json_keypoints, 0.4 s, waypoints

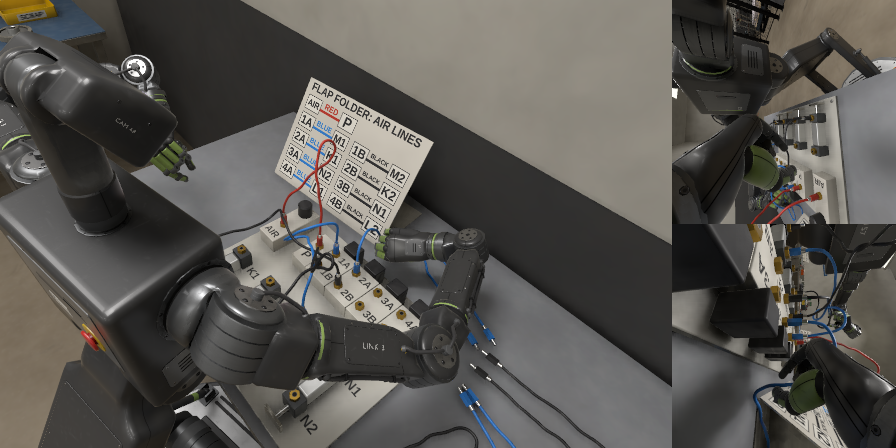R 522 -171 46, 35 64 -68, -77 61 17, 6, tips 15 31 123, 16 59 124, 7 44 72, -10 40 64, -22 39 58. L 292 237 211, 31 -53 -79, 86 50 0, 13, tips 15 -27 124, 15 -67 125, 6 -44 74, -10 -41 66, -21 -39 60. Base. Camera -120 -462 826, 58 40 -71, 61 -79 6
{"right": {"points": [479.8, -247.5, 127.8, 531.9, -178.5, 43.6, 511.9, -162.7, 48.1], "thumb": [15.4, 30.8, 123.2], "index": [16.0, 59.5, 124.1], "middle": [6.6, 43.9, 71.9], "ring": [-10.3, 40.3, 64.2], "little": [-21.7, 39.5, 57.6]}, "left": {"points": [254.9, 300.0, 306.4, 306.1, 244.9, 211.5, 277.8, 228.5, 211.4], "thumb": [14.6, -27.4, 124.1], "index": [15.0, -66.6, 125.2], "middle": [6.2, -43.6, 74.1], "ring": [-10.0, -40.6, 66.5], "little": [-20.9, -38.8, 59.8]}, "base": [0.0, 0.0, 0.000]}

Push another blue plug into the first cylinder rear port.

{"right": {"points": [487.8, -239.3, 121.6, 542.2, -172.1, 37.0, 517.6, -152.8, 42.5], "thumb": [15.3, 27.9, 124.4], "index": [15.6, 65.0, 125.4], "middle": [6.6, 43.9, 74.7], "ring": [-9.7, 40.3, 66.0], "little": [-20.5, 39.2, 59.4]}, "left": {"points": [254.9, 300.0, 306.5, 306.1, 244.9, 211.5, 277.9, 228.5, 211.4], "thumb": [14.3, -27.5, 124.4], "index": [15.1, -66.5, 125.4], "middle": [6.1, -43.8, 74.4], "ring": [-10.0, -40.7, 65.9], "little": [-20.7, -38.7, 59.8]}}
